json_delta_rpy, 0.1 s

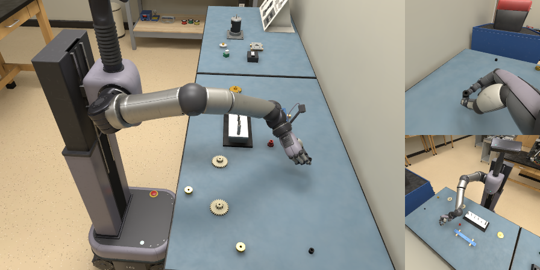R 709 -170 57, 69 -1 -73, -1 -100 1, 2, tips 12 29 105, 13 50 106, 5 37 58, -8 35 51. Base. Camera 414 -879 770, -5 75 -66, 100 8 0

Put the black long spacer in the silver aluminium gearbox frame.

{"arm": {"position": {"x": -17.3, "y": 12.6, "z": 8.3}, "grip": 0.00}}
